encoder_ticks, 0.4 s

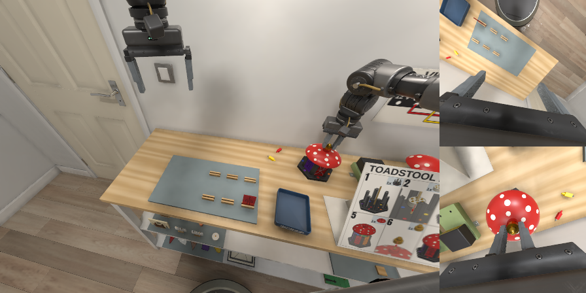R joints 109 50 -122 71 -77 17 137, 559 -524 160, 0 0 -100, 47 88 0, 25. L joints 139 -5 -125 63 -84 60 145, 549 71 452, 0 0 -100, 0 100 0, 110. Torso joints 731. Base. Camera 132 -11 630, 71 -9 -70, -13 -99 0
3283,2620,655,2854,1172,2241,3608,25,3624,1990,621,2766,1093,2728,3699,110,731,0,0,2048

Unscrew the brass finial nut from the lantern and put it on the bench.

3325,2604,563,2873,1229,2283,3083,0,3625,1989,618,2764,1092,2730,3697,110,730,0,0,2048
